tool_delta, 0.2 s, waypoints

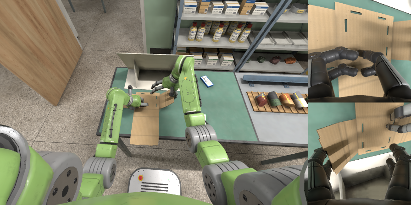R 57 642 469, -30 95 12, -95 -31 5, 126, tips 19 -70 147, 18 71 147, -18 71 147, -18 -71 147. L -79 718 436, 37 85 37, 92 -38 -6, 0, tips 0 0 147, 18 -11 108, -18 -11 108, -18 11 108. Base. Head 4 58. Camera 1594, 0 85 53, 100 0 0

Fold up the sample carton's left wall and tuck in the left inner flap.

R499490494499502499486t500509500i500492500m500492500r500508500 L494496509501499500500t500500501i500500500m500500500r500500500 B500500500
